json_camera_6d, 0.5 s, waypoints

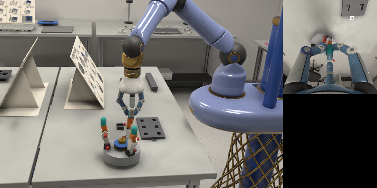R -38 70 1225, -4 92 39, 91 20 -37, 14, tips 0 -14 145, 13 7 145, -13 8 145. Base. Camera 1526, 4 -92 -39
{"arm": {"position": [-0.038, 0.070, 1.225], "rotation": [0.415, -0.342, 0.843, 0.909, 0.196, -0.368], "gripper": 0.014, "thumb": [0.000, -0.014, 0.145], "index": [0.013, 0.007, 0.145], "middle": [-0.013, 0.008, 0.145]}, "base": [0.000, 0.000, 0.000]}

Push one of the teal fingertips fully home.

{"arm": {"position": [-0.039, 0.067, 1.223], "rotation": [0.416, -0.357, 0.836, 0.909, 0.194, -0.369], "gripper": 0.014, "thumb": [0.000, -0.015, 0.145], "index": [0.014, 0.008, 0.145], "middle": [-0.015, 0.008, 0.145]}, "base": [0.001, 0.000, 0.000]}
